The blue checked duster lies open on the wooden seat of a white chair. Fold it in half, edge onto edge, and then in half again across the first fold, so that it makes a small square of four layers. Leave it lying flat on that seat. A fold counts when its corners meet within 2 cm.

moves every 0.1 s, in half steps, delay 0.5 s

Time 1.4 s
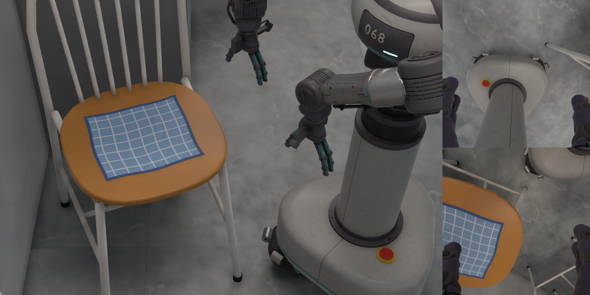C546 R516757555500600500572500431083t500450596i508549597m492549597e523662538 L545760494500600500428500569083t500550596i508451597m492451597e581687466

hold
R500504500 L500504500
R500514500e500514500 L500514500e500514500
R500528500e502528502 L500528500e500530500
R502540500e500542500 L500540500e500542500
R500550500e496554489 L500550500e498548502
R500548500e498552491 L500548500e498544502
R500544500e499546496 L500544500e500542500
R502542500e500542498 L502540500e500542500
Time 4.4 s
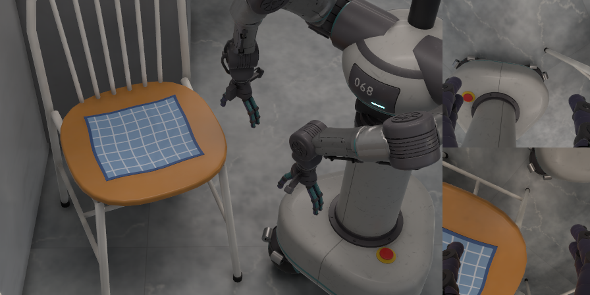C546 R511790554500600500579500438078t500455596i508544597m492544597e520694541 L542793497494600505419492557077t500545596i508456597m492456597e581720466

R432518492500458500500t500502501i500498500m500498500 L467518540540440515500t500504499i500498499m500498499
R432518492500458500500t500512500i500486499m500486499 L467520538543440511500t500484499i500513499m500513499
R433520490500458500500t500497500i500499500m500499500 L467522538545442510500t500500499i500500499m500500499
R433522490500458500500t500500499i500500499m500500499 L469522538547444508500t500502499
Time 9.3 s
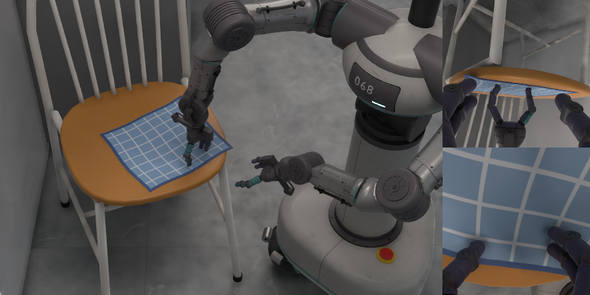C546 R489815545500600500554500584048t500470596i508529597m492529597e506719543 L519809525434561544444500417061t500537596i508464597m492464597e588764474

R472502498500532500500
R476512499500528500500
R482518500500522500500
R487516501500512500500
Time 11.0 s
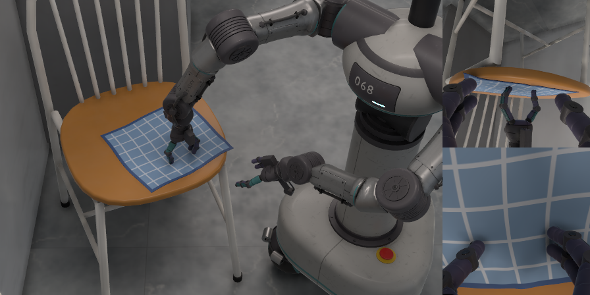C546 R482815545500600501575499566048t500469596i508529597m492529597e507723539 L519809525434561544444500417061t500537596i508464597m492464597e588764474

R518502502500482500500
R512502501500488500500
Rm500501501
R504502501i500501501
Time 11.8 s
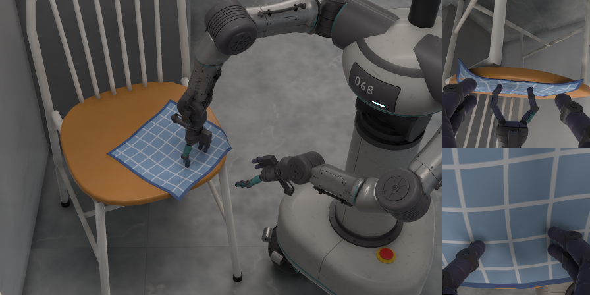C546 R489815544500600501557500582049t500470596i508530596m492530596e507720541 L519809525434561544444500417061t500537596i508464597m492464597e588764474

hold
Rt500501500i500499500m500499500
Rt500504500i500495500m500495500
hold
R502502500t500505500i500495500m500495500
Rt500505500i500495500m500495500
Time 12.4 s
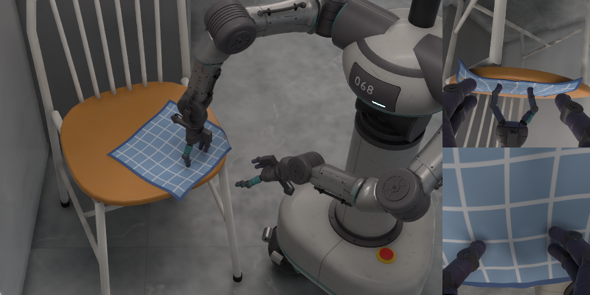C546 R489815544500600500556500583047t500471596i508529597m492529597e506719542 L519809525434561544444500417061t500537596i508464597m492464597e588764474

R500504500t500505500i500495500m500495500
Rt500505500i500495500m500495500
Rt500505500i500495500m500495500
Rt500505500i500495500m500495500
Rt500505500i500495500m500495500
Rt500505500m500495500
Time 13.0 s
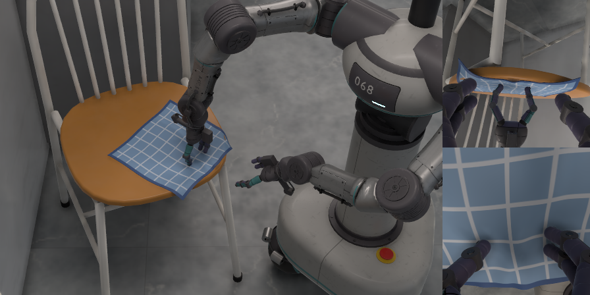C546 R489815544500600500556500583039t500475596i508526597m492525597e506719542 L519809525434561544444500417061t500537596i508464597m492464597e588764474

R502502500t500505500i500496500m500496500
Rt500505500i500496500m500496500
Rt500505500i500496500m500496500
R500504498t500504500i500496500m500496500
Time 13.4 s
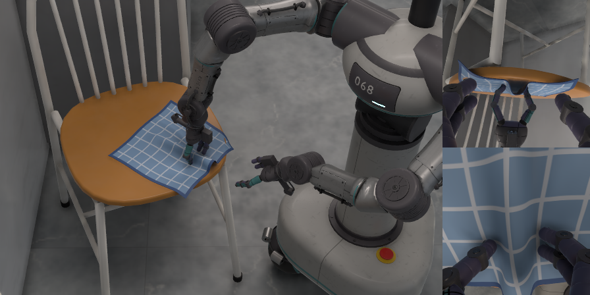C546 R489815544500600500556500583028t500481596i508521596m492520596e506719542 L519809525434561544445500417061t500537596i508464597m492464597e588764474

Rt500504500i500496500m500496500
Rt500504501i500496501m500496501
Rt500504501i500496501
Rt500504501i500496501m500496501
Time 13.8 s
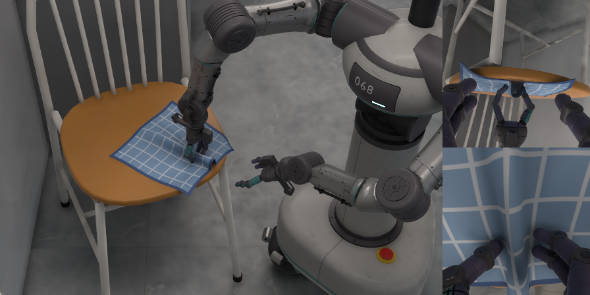C546 R489815544500600500557500583020t500486596i508517596m492516596e506719542 L519809525434561544444500417061t500537596i508464597m492464597e588764474

Rt500505500i500496500m500495500
Rt500505500i500495500m500495500
Rt500505500i500495500m500495500
Rt500504500m500495500
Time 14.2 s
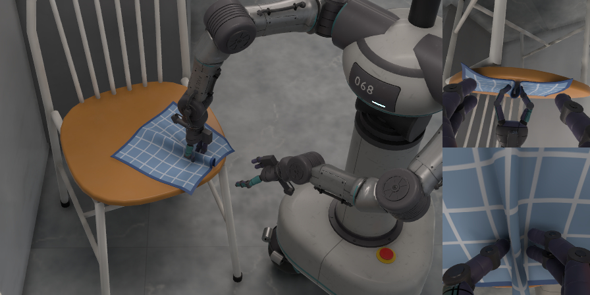C546 R489815544500600500556500583010t500491596i508513596m492511596e506719542 L519809525434561544444500417061t500537596i508464597m492464597e588764474

R502504500t500500499i500495500
Rt500500499i500494499m500494499
R502504500i500493499m500493499
R500504500
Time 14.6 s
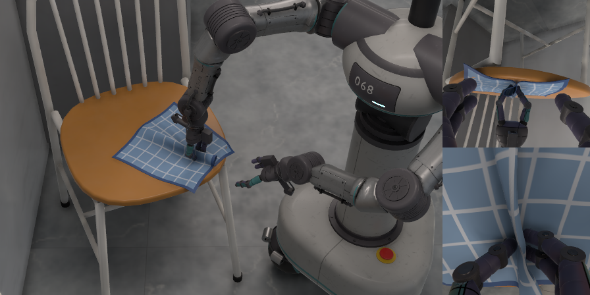C546 R489815544500600500556500583001t500496596i508509597m492507597e506719542 L519809525434561544444500417061t500537596i508464597m492464597e588764474

Rt500501500i500494500m500494500
R500504500t500502499i500494499m500499499
Ri500493499
Rt500506498i500496498m500495498
Rt500510496i500493497m500491497
Rt500514493i500491495m500488495
Rt500514493i500490495
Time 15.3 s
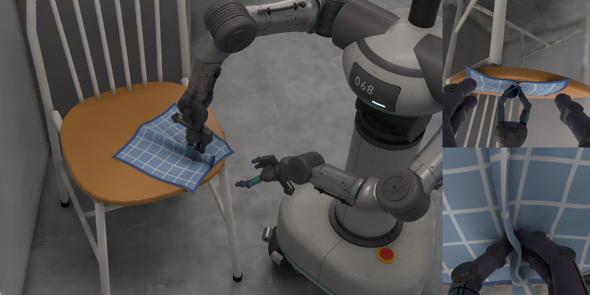C546 R489815544500600500556500583000t500492597i508503598m492504597e506719542 L519809525434561544445500417061t500537596i508464597m492464597e588764474

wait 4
R502500498 L498502502
R505496497498500498500 L495502503
R512490492495500493500 L491504504
R516486491494500490500 L486504507
R519488488492500488500 L486506509500502500500
R521490488491500486500 L486506509
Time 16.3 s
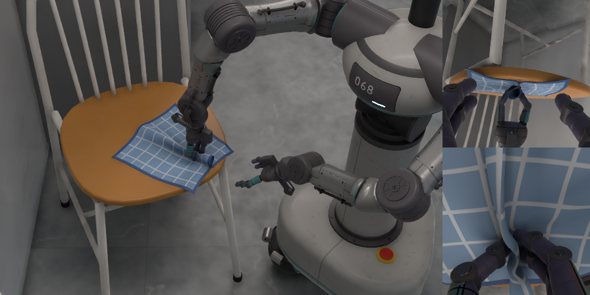C546 R489815544500600500556500583000t500493597i508503597m492502597e506719542 L518809525434561544445500417061t500537596i508464597m492464597e588764474

R521492488491500486500 L486506507
R519494488490500488500 L486504507500502500500
R516496491494500490500 L489504504
R511498494495500493500 L493502503
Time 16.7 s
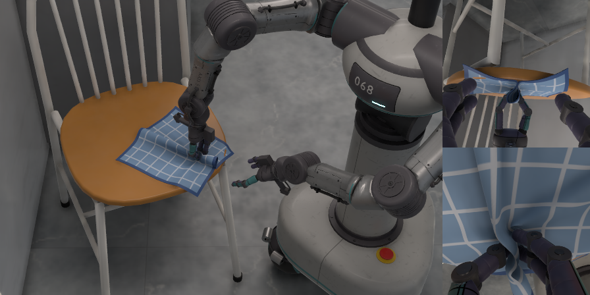C546 R493812542508600495557500582000t500493596i508502597m492502597e506717542 L516810527435561545444500417061t500537596i508464597m492464597e585764476

L498502502
hold
hold
hold
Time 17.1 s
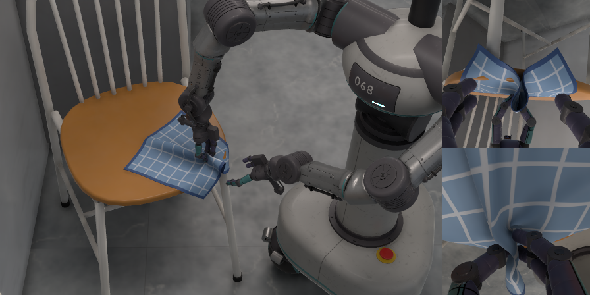C546 R497811540516598489557500582000t500493596i508502597m492502597e506716544 L513811528435561545443500418061t500537596i508464597m492464597e582762479

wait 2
L493500505t500494500i500503500m500503500
R502500500 L485500511t500492500i500505500m500505500
R504498501 L478500518t500493500
R506498501 L473500523t500498500i500505500m500505500
L473500523i500505500m500505500
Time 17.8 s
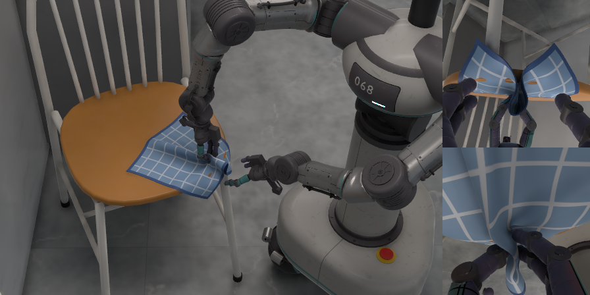C546 R497811539517598488557500582000t500493596i508502597m492502597e506716544 L513812528435561545443500418061t500537596i508464597m492464597e582762480

R504498501 L476500517i500505500m500505500
L481500512t500499500e484490525
L488498508t500497500e490498516
Lt500500501
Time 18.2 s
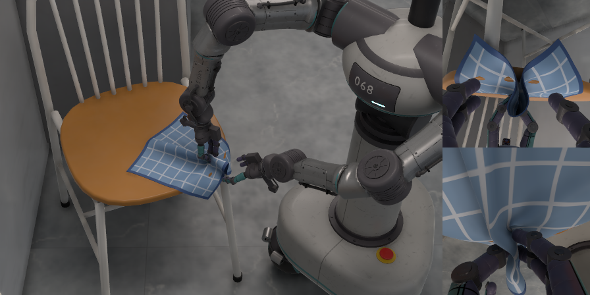C546 R497811539517598488557500582000t500493596i508502597m492502597e506716544 L509812531435562545443500418050t500530596i508468597m492468597e578760485

L498498502t500494499i500506499m500506499
Lt500499500i500501500m500501500
L500500500t500495499i500503500m500503500
Lt500501500i500497500m500497500
